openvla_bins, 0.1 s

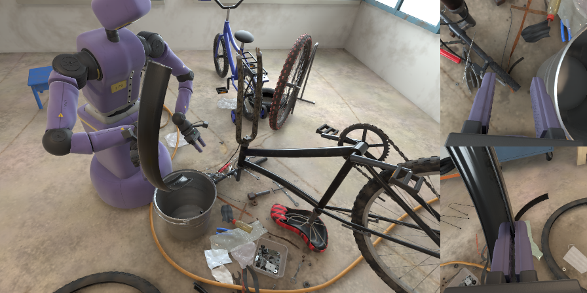R -214 86 719, 33 77 -55, -94 30 -15, 3. L -90 4 1188, 55 73 39, -33 62 -71, 35. Camera 1158, 3 -73 -68

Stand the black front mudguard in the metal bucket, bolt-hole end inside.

128 128 128 128 128 128 1 119 142 124 134 119 135 130
